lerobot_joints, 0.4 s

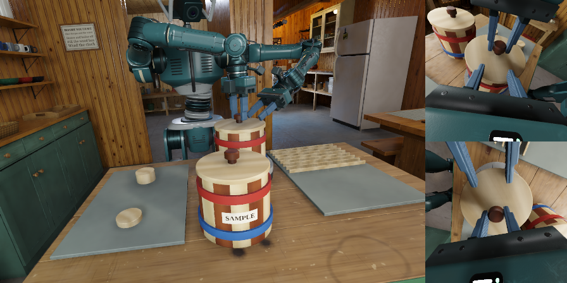R joints 105 -12 -109 66 -67 77 131, 442 130 210, 0 0 -100, 85 53 0, 33. L joints 86 82 -107 122 134 -24 -66, 411 194 199, 37 -79 -49, -91 -42 0, 50. Torso joints 491. Base. Camera 1155 -17 372, -95 7 -32, 10 99 -8
{"right_j1.pos": 105.3, "right_j2.pos": -12.2, "right_j3.pos": -109.1, "right_j4.pos": 66.1, "right_j5.pos": -66.5, "right_j6.pos": 76.5, "right_j7.pos": 131.2, "right_grip.pos": 30, "left_j1.pos": 85.6, "left_j2.pos": 82.2, "left_j3.pos": -107.0, "left_j4.pos": 122.1, "left_j5.pos": 134.0, "left_j6.pos": -24.2, "left_j7.pos": -65.6, "left_grip.pos": 45, "t1.pos": 491.5, "forward.pos": 0.0, "left.pos": 0.0, "turn_left.pos": 0.0}

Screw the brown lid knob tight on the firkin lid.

{"right_j1.pos": 106.9, "right_j2.pos": -12.9, "right_j3.pos": -111.7, "right_j4.pos": 65.9, "right_j5.pos": -63.6, "right_j6.pos": 74.7, "right_j7.pos": 158.8, "right_grip.pos": 26, "left_j1.pos": 85.6, "left_j2.pos": 81.8, "left_j3.pos": -107.4, "left_j4.pos": 121.8, "left_j5.pos": 133.1, "left_j6.pos": -24.1, "left_j7.pos": -65.1, "left_grip.pos": 45, "t1.pos": 490.9, "forward.pos": 0.0, "left.pos": -0.2, "turn_left.pos": 0.0}
